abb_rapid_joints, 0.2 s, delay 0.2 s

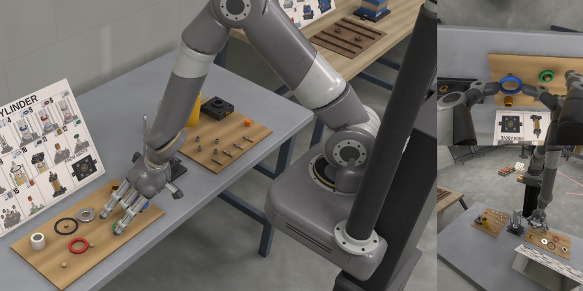R joints -24 41 3 125 -95 10 25, 509 189 37, 28 0 -96, 0 100 0, 40, tips 0 -32 158, 30 112 166, 0 31 160, -30 105 171. Torso joints 830. Base. Camera -253 967 1101, 44 -65 -62, -78 -62 10
MoveAbsJ [-24.0,40.8,3.1,125.1,-95.5,10.3,25.4], vmax, fine, tool0;
g_MoveTo 40.1;
Set_thumb [0.0,-31.9,158.2];
Set_index [30.3,112.3,166.4];
Set_middle [0.0,31.5,160.2];
Set_ring [-30.3,105.3,171.5];
Set_torso [829.5];
Set_base [0.0,0.0,0.0];

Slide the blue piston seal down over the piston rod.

MoveAbsJ [-11.8,31.1,16.7,127.1,-68.3,20.1,-9.6], vmax, fine, tool0;
g_MoveTo 25.3;
Set_thumb [0.0,-27.9,157.3];
Set_index [30.3,101.5,173.4];
Set_middle [0.0,25.5,158.2];
Set_ring [-30.3,101.0,173.5];
